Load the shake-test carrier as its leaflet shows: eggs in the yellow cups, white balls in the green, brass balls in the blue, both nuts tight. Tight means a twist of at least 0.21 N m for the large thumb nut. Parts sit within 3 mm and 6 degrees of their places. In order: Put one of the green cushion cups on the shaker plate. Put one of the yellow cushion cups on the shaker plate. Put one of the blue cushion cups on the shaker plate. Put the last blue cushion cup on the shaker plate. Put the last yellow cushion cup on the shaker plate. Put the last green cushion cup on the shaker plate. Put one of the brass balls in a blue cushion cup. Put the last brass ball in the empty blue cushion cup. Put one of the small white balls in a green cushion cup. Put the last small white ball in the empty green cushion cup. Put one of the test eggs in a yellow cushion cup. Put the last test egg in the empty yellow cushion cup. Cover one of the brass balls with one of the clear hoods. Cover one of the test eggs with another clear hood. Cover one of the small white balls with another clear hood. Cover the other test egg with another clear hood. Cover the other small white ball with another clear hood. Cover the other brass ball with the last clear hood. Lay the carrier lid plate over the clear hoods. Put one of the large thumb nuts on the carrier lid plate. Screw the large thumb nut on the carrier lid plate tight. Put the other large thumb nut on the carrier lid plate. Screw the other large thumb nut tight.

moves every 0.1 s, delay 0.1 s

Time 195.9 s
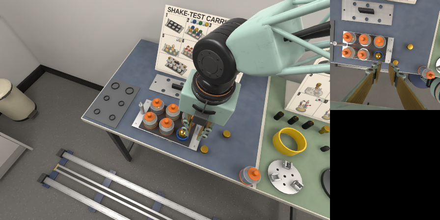C559 R528633309499600501592501462030e593472243

R542500473
R544501474
R545501476
R545501477
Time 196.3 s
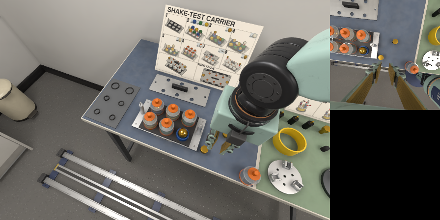C559 R547633297499600501592501462030e604465235

R545501477
R545502476
R543502478
R540504480
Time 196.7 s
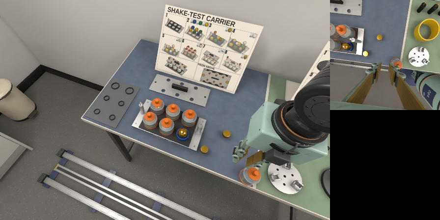C559 R568634286499600500592502462030e615459228

R531512484
R521520490
R510524496
R503522498
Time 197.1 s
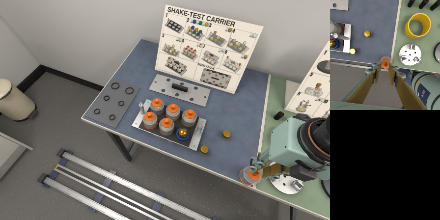C559 R576641282499600500592501462030e616459229

R500518500
R499513501
R500506500
hold
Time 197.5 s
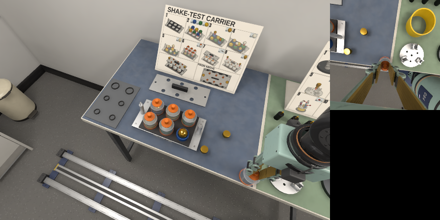C559 R575647282500600499592499462030e613461233

hold
R500500500500500500479
hold
hold
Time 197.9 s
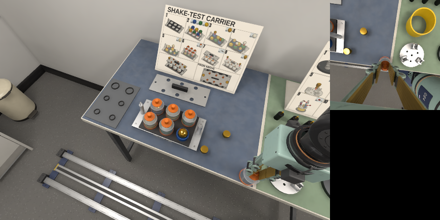C559 R575647282500600499592499462018e613461233

hold
hold
hold
R500500500500500500494
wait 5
R500494500
R500488500
R500481500
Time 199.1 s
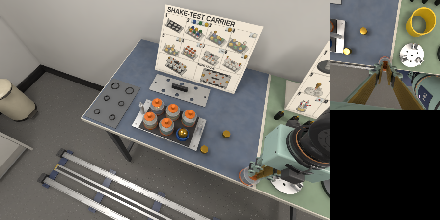C559 R575645282500600499592499462015e614460232

R500477500
R500469500
R499464501
R494461503
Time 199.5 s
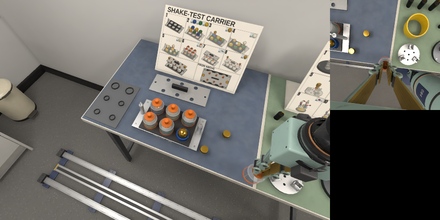C559 R575632282500600500592500462015e621456223

R487464508
R475477513
R465490518
R459499521
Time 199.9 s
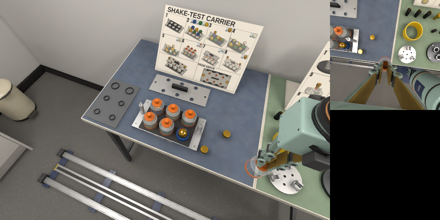C559 R568621286501600500592499462015e620456221

R459501521
R460501521
R461501521
R460501521
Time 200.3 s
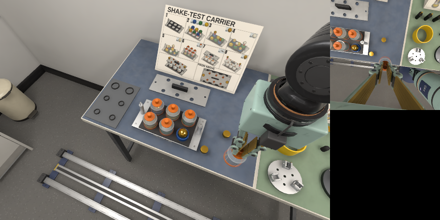C559 R551621295502600499592497462015e609461230

R460501522
R462500524
R464500526
R465501529
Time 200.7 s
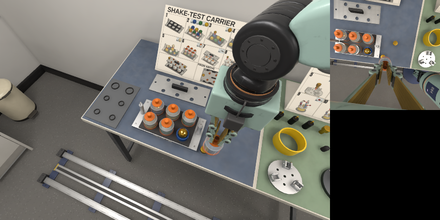C559 R533620306502600498592498462015e598468238

R467503530
R468506530
R470511528
R480521519
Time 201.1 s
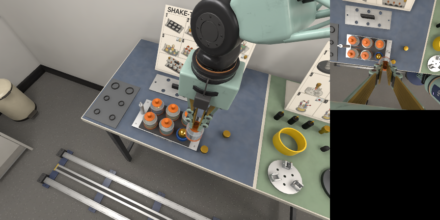C559 R520623319502600498592497462015e588477248

R490529510
R496529503
R499524500
R501517499
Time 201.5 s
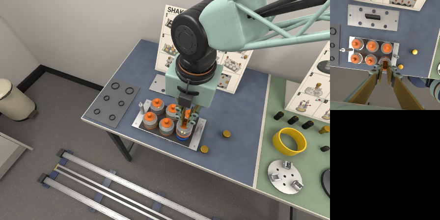C559 R517634322501600499592499462015e583482253

R501513500
hold
R500502500
hold
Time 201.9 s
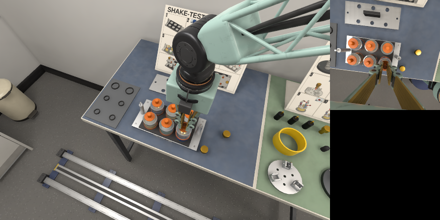C559 R517638322500600499592499462015e583483254

hold
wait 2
R499501500
R499502500
R500503500
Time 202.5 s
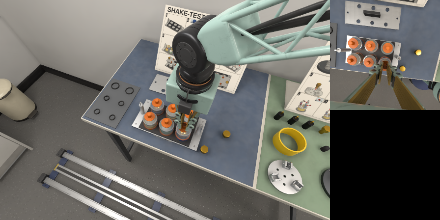C559 R517638322501600499592499462015e582484254

R500502500
R500503500
R500503500
R500504500
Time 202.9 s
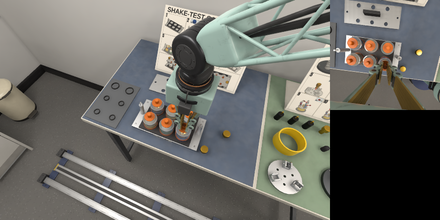C559 R517639322501600499592499462015e582484254

R500504500
R500505500
R500505500
R500504500
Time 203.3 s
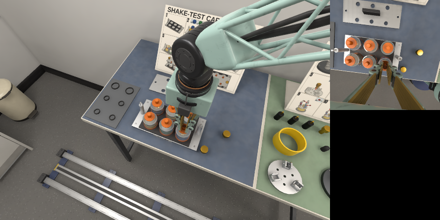C559 R517642322501600499592499462015e581485255

R500503500
R500502500
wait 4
R500501500500500500515
hold
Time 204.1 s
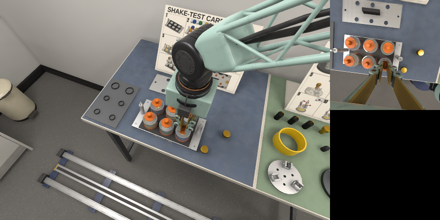C559 R517642322500600499592499462015e581485255

hold
hold
hold
hold
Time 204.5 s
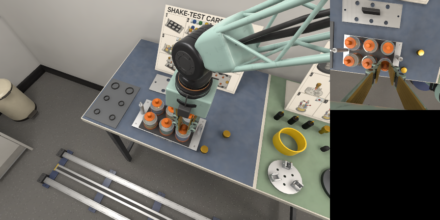C559 R517642322500600499592499462030e581485255

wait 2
R500497500
R500494500
R500490500
R500488501
R500485504
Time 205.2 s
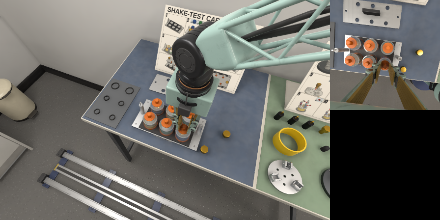C559 R517640322500600499592499462030e582484254

R500484507500499500500
R500486511500496500500
R500491515500493500500
R500496518500490499500
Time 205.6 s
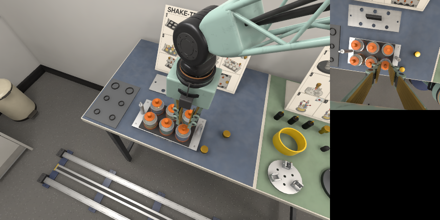C559 R517633325500600500594500466030e584483255

R500499520500489500500
R499499520500489500500
R500499520500488500500
R499501519500486500500
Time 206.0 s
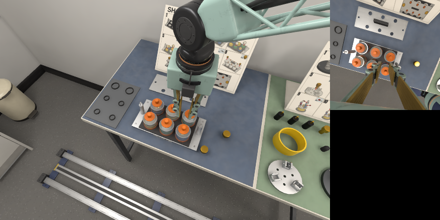C559 R517632334501600499598499481030e583487260

R500501520501486500500
R500501520501486500500
R500500520501485500500
R501502520500484500500
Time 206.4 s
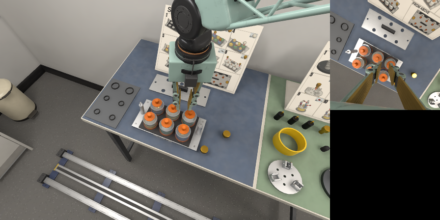C559 R517633343501600499600499506030e582491265

R500500519501483501500
R500500520501483501500
R500500520501483500500
R500501521501483500500
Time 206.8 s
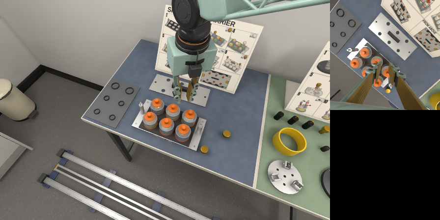C559 R517633352501600499595499531030e582495270

R499500519501483500500
R500501519500484501500
R500503520500484501500
R501504520501483500500
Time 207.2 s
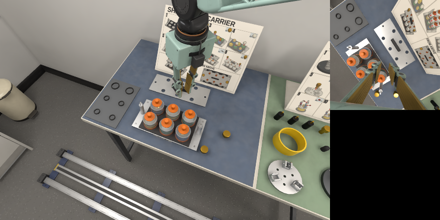C559 R517633359501600499586500551030e581500276

R500504518501483500500
R499507518501484500500
R499507519501485500500
R499508518501485501500
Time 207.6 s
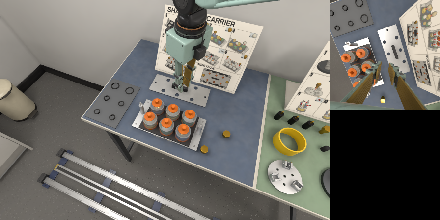C559 R517635368501600499568500573030e580506281

R500509518501486501500
R500509517501486500500
R499510517501487500500
R499510517501488500500
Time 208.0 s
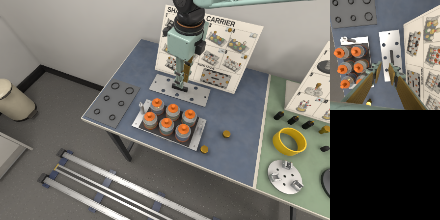C559 R517639376501600499551500586030e579512286

R499510517501489501500
R499513514500490501500
R500515511500492500500
R500517508501495500500
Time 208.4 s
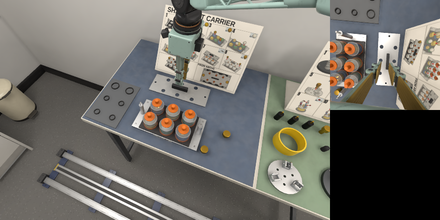C559 R517643381501600499539501592030e578519291

R499516505501497500500
R500514503
R500512501501500501500
R501509500
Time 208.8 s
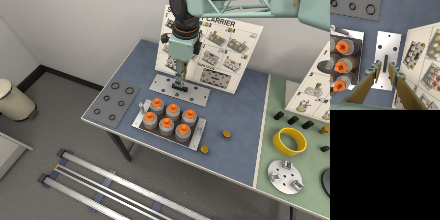C559 R516650383501600499535501594030e577522293

R501505500
hold
hold
hold
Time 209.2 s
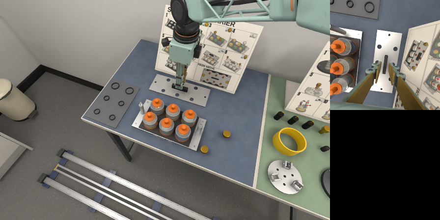C559 R517652383500600500535500593030e577522293

hold
hold
R500503500
R500506500
R499509500
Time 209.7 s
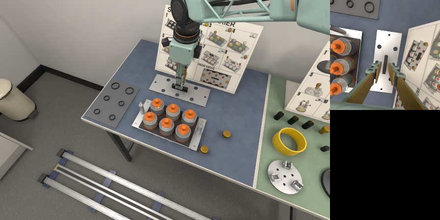C559 R517654383500600500536500593030e577523294

R499509500
R500510501
R501510501
R500509500
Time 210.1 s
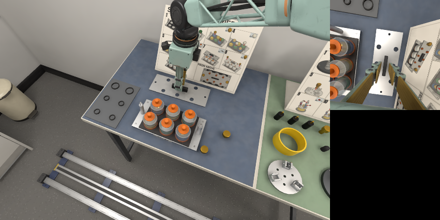C559 R517658384500600500536500593030e577525295

R500507499
R500504500
hold
hold
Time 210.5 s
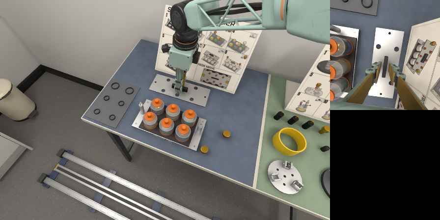C559 R517659384500600500536500593030e576525295

R500500500500500500470
hold
hold
hold
hold
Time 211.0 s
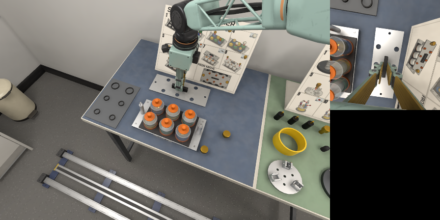C559 R517659384500600500536500593014e576525295

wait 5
R500496500
R500492500
R500486500
R500482500
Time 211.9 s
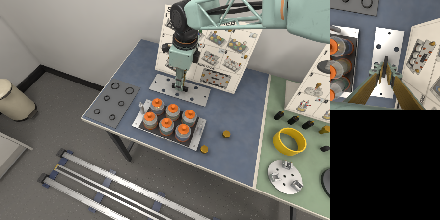C559 R517658384500600500536500593014e577524294

R499477500
R499473500
R499468500
R500466499
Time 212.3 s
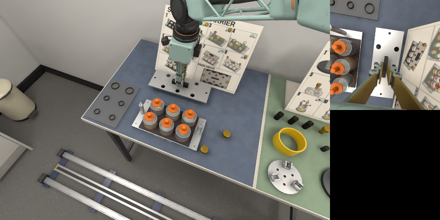C559 R516648384500600500536500593014e578520292

R499466496
R498467493
R496470487
R495476480500501499500
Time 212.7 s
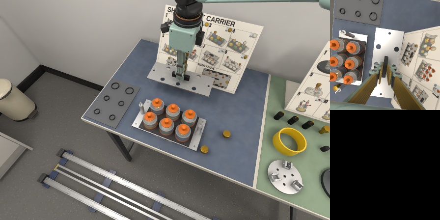C559 R515633381500600500536500593014e580513288

R493482474
R492488470
R492493469
R492497468499501500500
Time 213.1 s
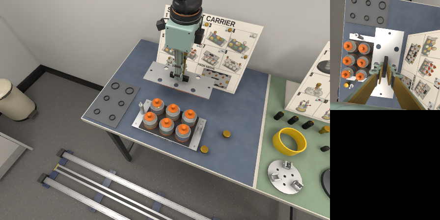C559 R513628370501600501536499593014e579505279

R492499468
R491499468
R491498468
R492498468
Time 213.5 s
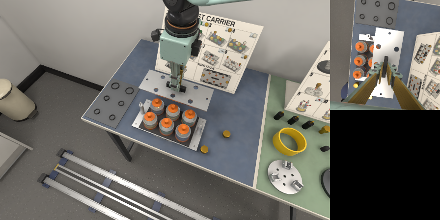C559 R508628355501600501537499593014e578498271

R492499470
R493499471
R494501475
R495501478
